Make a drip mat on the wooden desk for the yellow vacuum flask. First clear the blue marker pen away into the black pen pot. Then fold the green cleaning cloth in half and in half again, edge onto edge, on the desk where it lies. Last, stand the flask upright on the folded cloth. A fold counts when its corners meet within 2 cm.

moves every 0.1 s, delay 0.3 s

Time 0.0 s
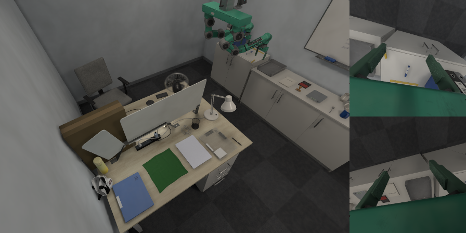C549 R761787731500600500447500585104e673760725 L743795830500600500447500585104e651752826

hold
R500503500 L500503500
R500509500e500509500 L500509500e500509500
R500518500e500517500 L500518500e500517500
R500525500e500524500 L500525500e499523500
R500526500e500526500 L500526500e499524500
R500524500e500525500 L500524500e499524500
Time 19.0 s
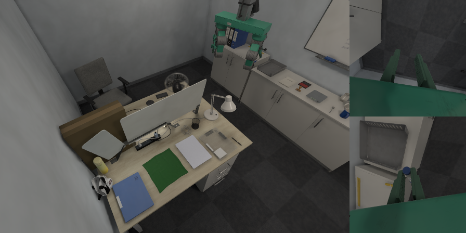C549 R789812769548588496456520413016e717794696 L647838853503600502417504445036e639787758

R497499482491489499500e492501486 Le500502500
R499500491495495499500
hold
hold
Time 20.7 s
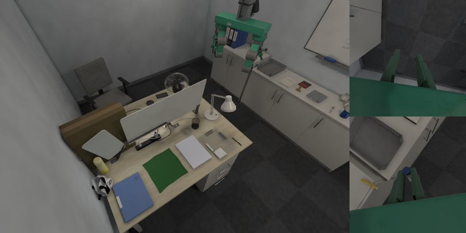C549 R786811755552585492484500401016e711795685 L647838853503600502417504445036e638787758

B484487509
B480484511
B477482513
B474479514
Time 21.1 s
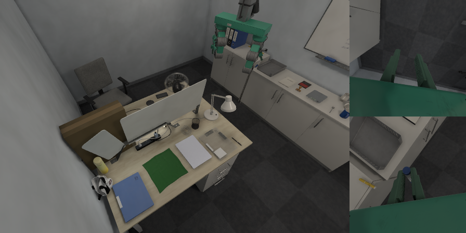C549 R785811751552585492486500401016e711795681 L644838847503600502418504444036e638787753

B471477516
B469475518
B466473520
B463470521
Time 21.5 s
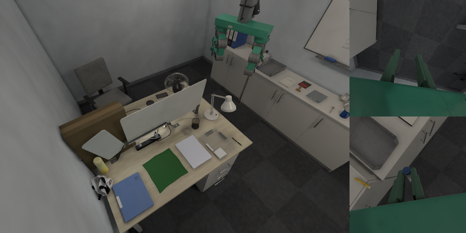C549 R785811742553585494489500401016e713795670 L640838833503600502420504440036e637787740

B460468522
B458466523
B456465525
B453462527
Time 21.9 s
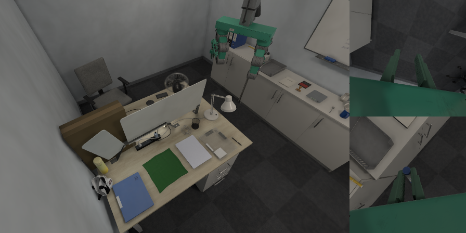C549 R784811727553585498496500400016e718795648 L633838808503600503424504435036e637787712

B451461528
B450459528
B448458529
B446456530
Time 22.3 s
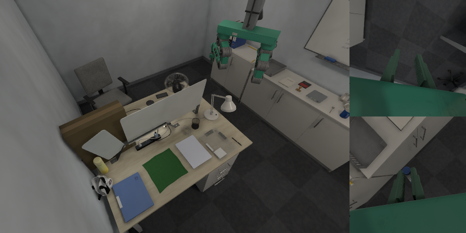C549 R784811713553585501503500400016e722795632 L628838783503600503428504430036e638787692

B445455532
B443453533
B443453533
B442452533
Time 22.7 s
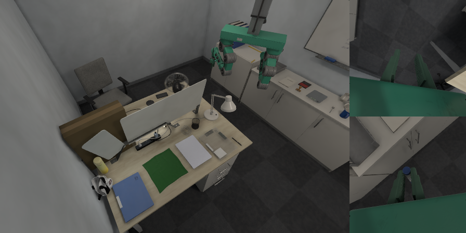C549 R786811693553585506511500401016e731795608 L625838749503600503435504424036e642787660

B441452533
B440451534
B439451534
B439450535
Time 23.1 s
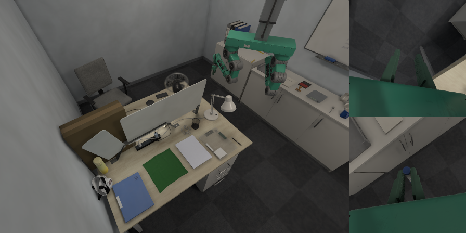C549 R790811672552585511521500402016e744795582 L624838712502600503443504418036e650787625

B439450535
B439450535
B439450534
B440450534
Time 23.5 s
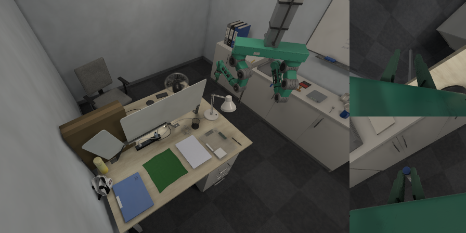C549 R796811650550585516531500405016e759795556 L627838673502600504451504413036e662787589

B441451534
B442453533
B443454532
B444454532
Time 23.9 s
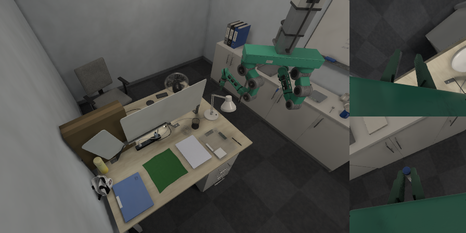C549 R805811628549585521540500408016e778795531 L634838634502600504460504408036e677787555

B445455532
B446456531
B449459529
B450460528
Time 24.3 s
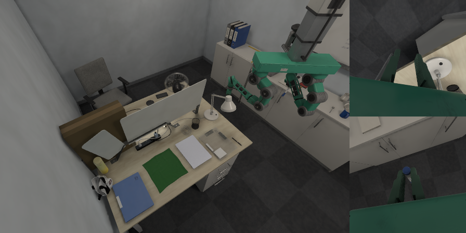C549 R815811610546585526549500413016e797795510 L644838600501600504469504405036e695787524

B452461527
B455463526
B457465524
B459467523
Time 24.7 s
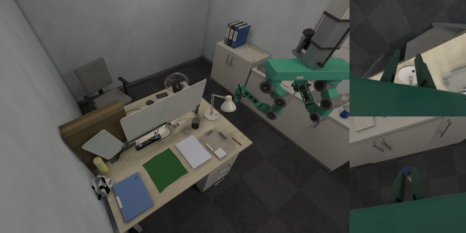C549 R825811593544585530556500417016e816795492 L656838569501600504477504403036e713787497

B461469522
B464472520
R499500501 B467474519
B470476517
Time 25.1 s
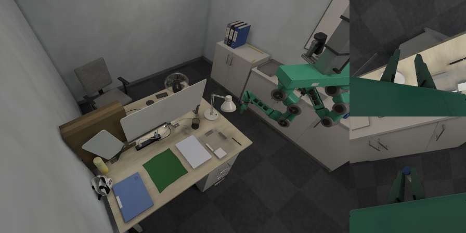C549 R836811579541585533563500422016e838795476 L670838541501600504485504401036e735787472

B473478515
B475480514
B478483512
B482486510
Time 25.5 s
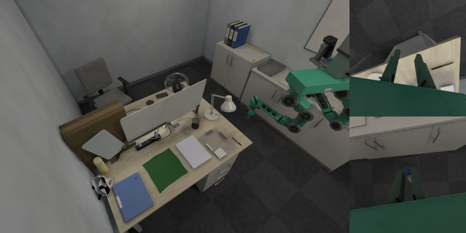C549 R844811571540585535566500425016e851795468 L679838525500600504490504401036e748787458

B485488508
B488491507
B492494505
B495496503
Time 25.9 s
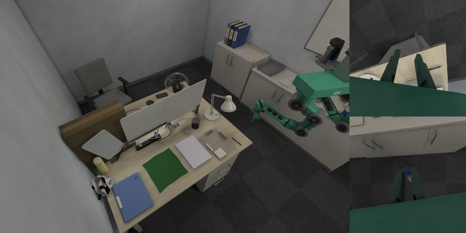C549 R849811566538585536569500427016e859795463 L686838514500600504493504400036e756787450

hold
hold
hold
hold
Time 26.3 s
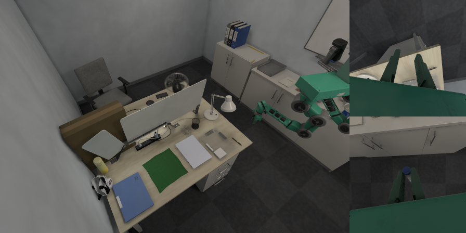C549 R850811564538585537569500428016e861795462 L688838511500600504494504400036e759787448

B499502501
B498506503
B497512506
B495518509
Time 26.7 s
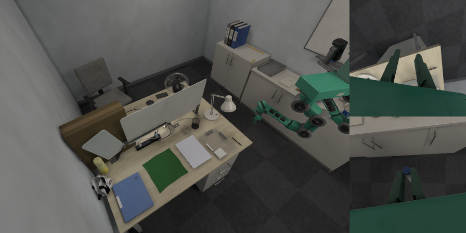C549 R850811564538585537569500428016e861795462 L688838511500600504494504400036e759787448

B493525512
B491531515
B490536518
B488541521
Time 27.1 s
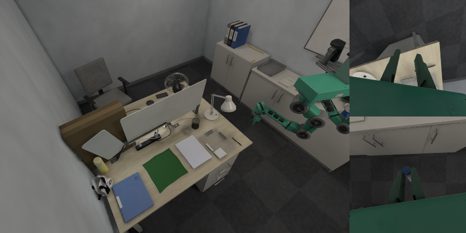C549 R841811563537585538571500430016e855795460 L681838506500600504497504400036e753787444

B487546523
B485550525
B484555527
B483558529
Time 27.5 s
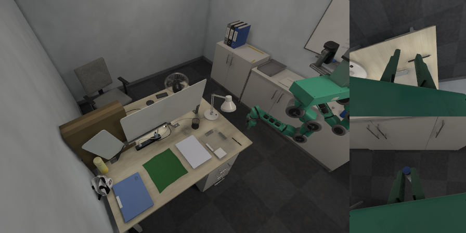C549 R824811559535585540575500433016e845795458 L666838494500600504502504400036e744787437

B482561531
B481564532
B479568534
B479570535
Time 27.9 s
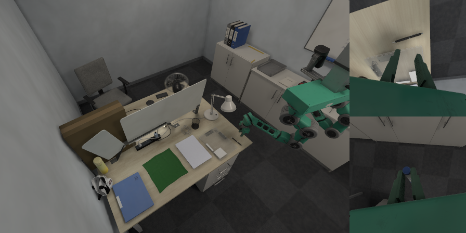C549 R792811548531585543580500441016e820795449 L641838469499600504511504401036e722787418

B479571535
B478572536
B478572536
B478573536
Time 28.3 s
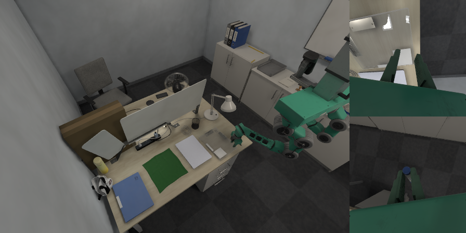C549 R762811536528585545585500448016e802795441 L619838443499600504520504402036e707787403

B478573536
B478571536
B479569535
B480568534
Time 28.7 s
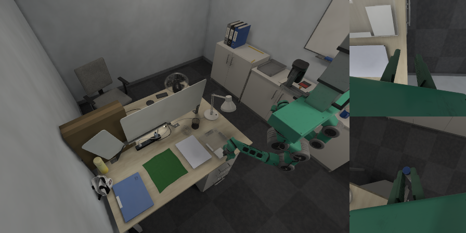C549 R724811515522585548591500459016e773795423 L593838406499600504531504405036e683787373

B481565532
B481563531
B482559530
B483556528
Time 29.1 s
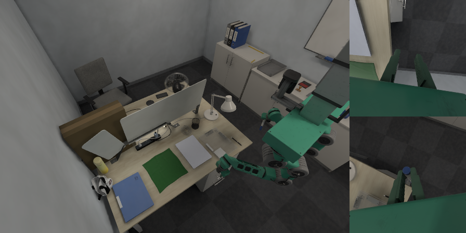C549 R698811497518585550594500467016e757795412 L577838376498600504540504408036e671787355

B485552526
B487547523
B488542521
B489538519
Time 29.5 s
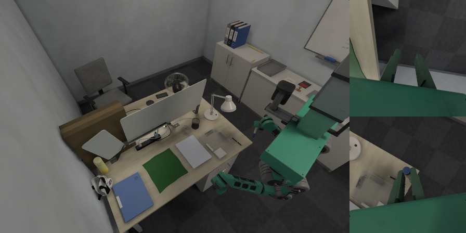C549 R675811476513585551597500475016e740795397 L564838346498600503547504412036e659787332

B491533517
B493527514
B494521510
B496515507
